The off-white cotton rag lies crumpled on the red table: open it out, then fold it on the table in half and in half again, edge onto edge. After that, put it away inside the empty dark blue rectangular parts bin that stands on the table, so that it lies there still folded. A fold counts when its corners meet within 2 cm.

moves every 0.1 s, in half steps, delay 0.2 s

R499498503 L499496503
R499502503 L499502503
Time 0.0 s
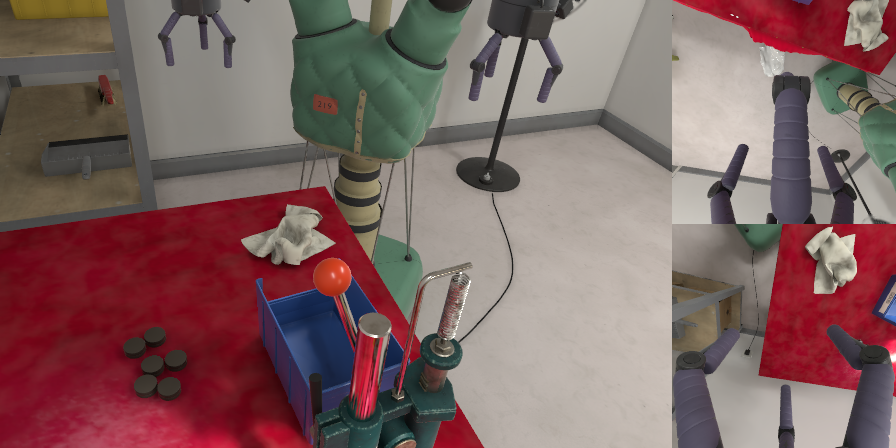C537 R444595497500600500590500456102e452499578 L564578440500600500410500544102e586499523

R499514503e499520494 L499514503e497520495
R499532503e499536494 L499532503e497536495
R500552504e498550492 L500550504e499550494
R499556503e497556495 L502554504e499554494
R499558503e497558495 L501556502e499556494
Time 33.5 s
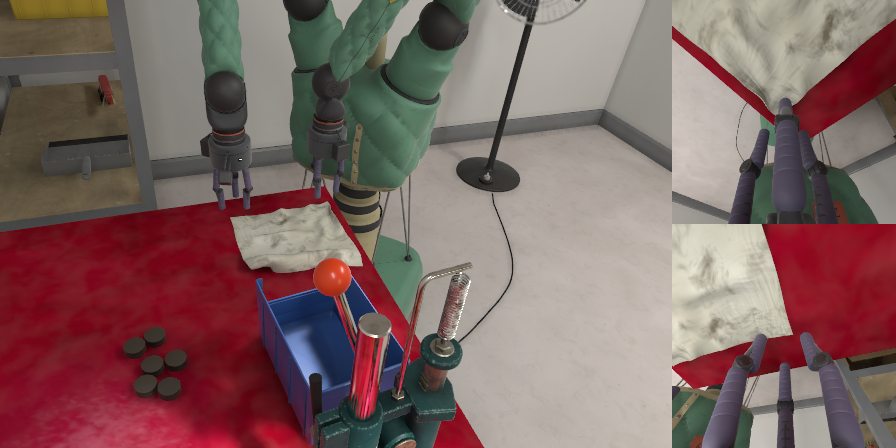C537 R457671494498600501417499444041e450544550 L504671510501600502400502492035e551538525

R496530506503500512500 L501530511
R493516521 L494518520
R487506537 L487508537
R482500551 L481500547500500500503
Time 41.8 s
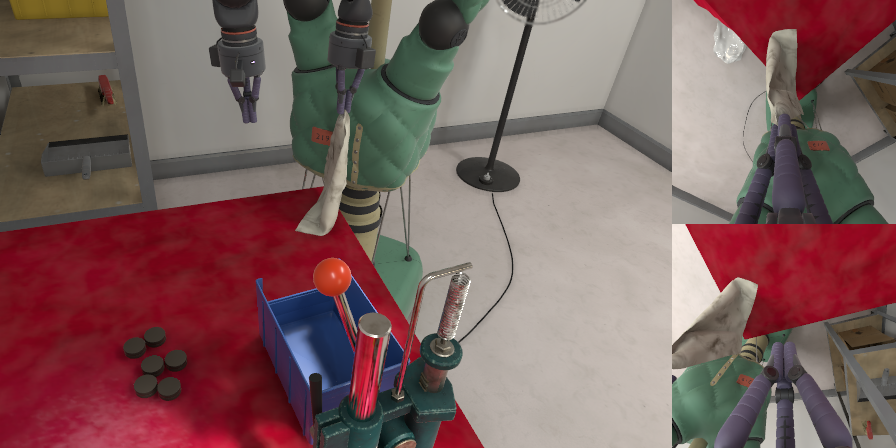C537 R465623500509599496418505444002e456518578 L511622516496599490400495493005e580514553

hold
hold
hold
hold
hold
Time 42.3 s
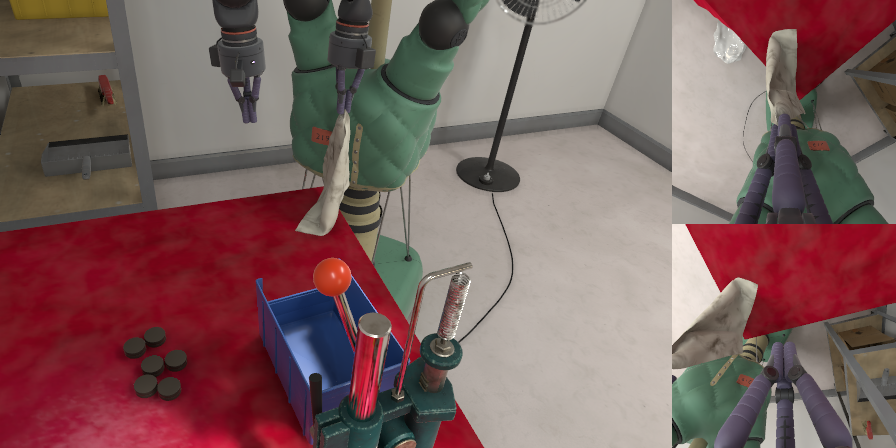C537 R465623500509599496418505444002e456518578 L511622516496599490400495493005e580514553

hold
hold
hold
hold
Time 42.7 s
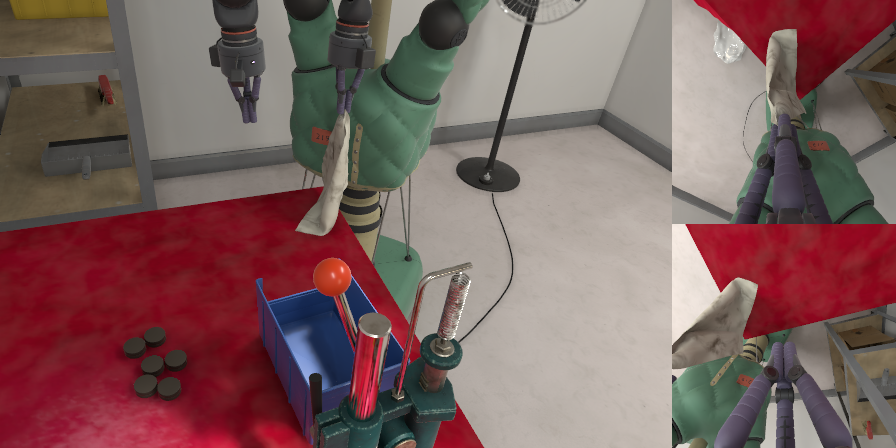C537 R465623500509599496418505444002e456518578 L511622516496599490400495493005e580514553

hold
hold
hold
hold
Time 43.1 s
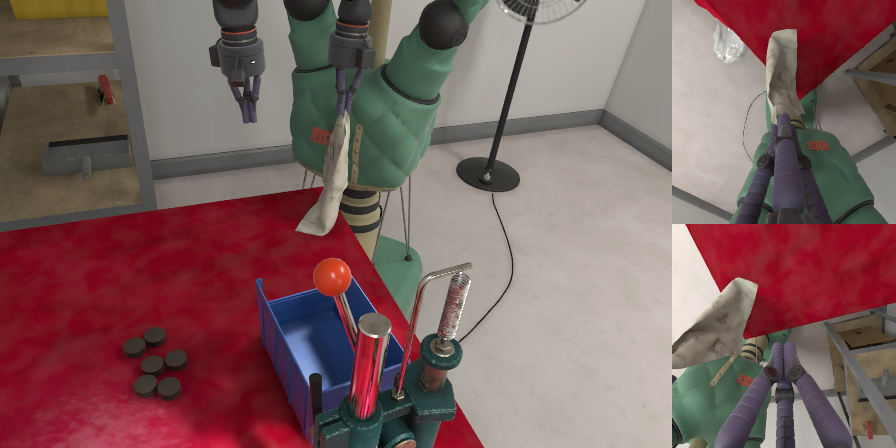C537 R465623500509599496418505444002e456518578 L511622516496599490400495493005e580514553

hold
R497502504496496495510 L497486490500496500500
R493506508490492489524 L494472478502490499500
R482516513481482478500 L488448457503482501500
R476524518472476469540 L482430440504474500500
R473530522467472463500 L478420426504468498500
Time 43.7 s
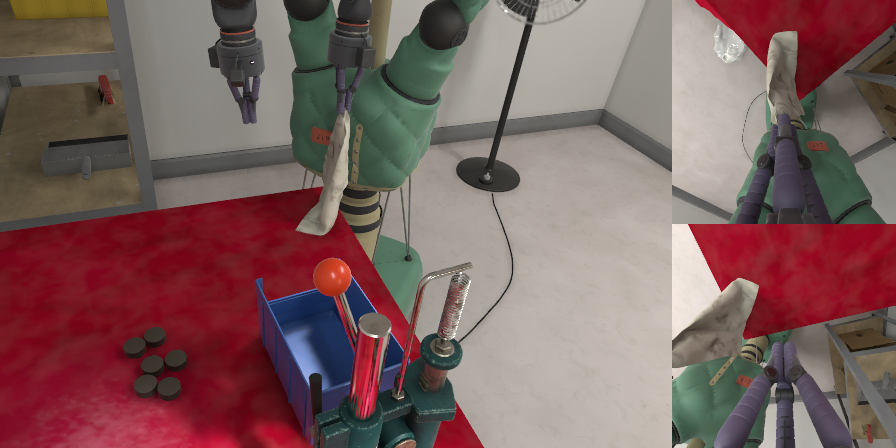C537 R465623500513599493419507441002e453518580 L511620514496599491401495490005e580514552

R476534520463472460535 L476420423504462498500
R485536516459472462500 L478432422504458498500
R495538513457474461505 L479442424502454499500
R505538511455476462500e438538490 L480452425502452499500
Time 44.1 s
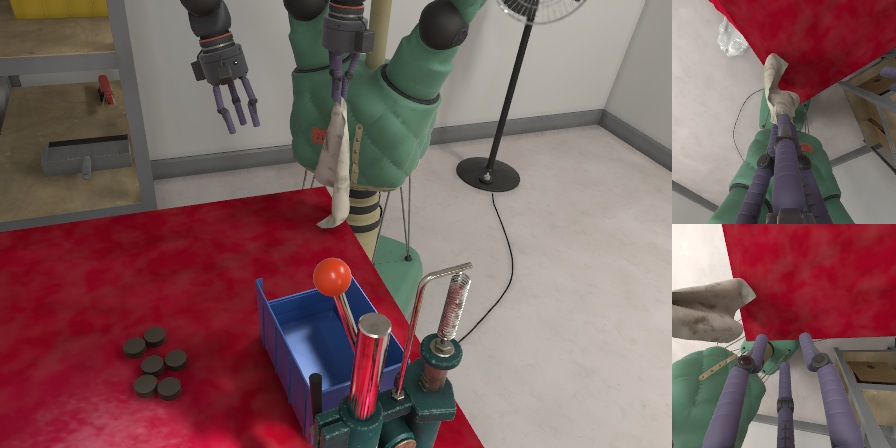C537 R460629503536591479432510428050e445520585 L507608501498600493404496471005e576513548

R509536509456476464500e439550480 L480456427502452499500
R510530506463480469500 L484466439502458499500
R506522504471486476500 L489474454500468500500
R506510504482492486500 L495484476500480500500
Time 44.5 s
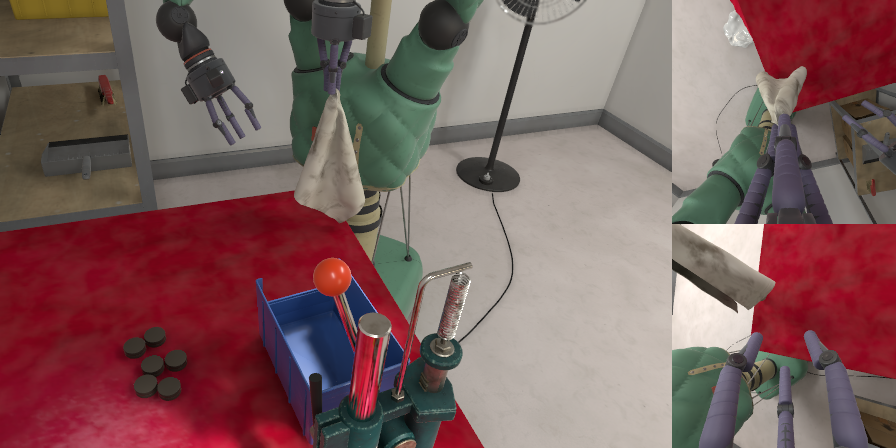C537 R461636505558574465444504417056e435527584 L503600489501600495416498446005e570514541

R504504503490496494503 L499490489
L501494497
R503498501
hold
